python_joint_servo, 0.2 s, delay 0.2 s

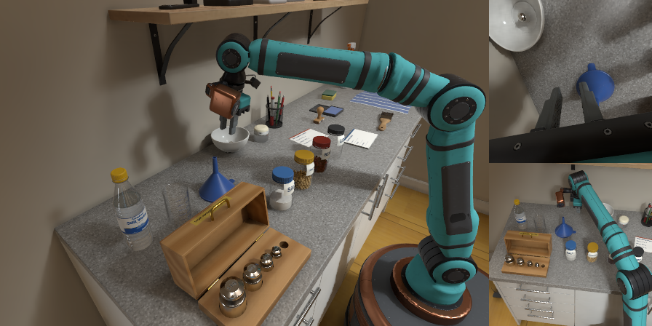R joints -30 14 69 -6 88 -59, 734 371 180, 18 -1 -98, -98 0 -18, 27. Camera 212 925 530, 54 -65 -53, -78 -63 -1
arm.servo_j([-0.532, 0.252, 1.201, -0.098, 1.536, -1.038])
arm.gripper.move(0.027)

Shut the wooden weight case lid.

arm.servo_j([-0.723, 0.197, 1.268, -0.196, 1.455, -0.845])
arm.gripper.move(0.026)
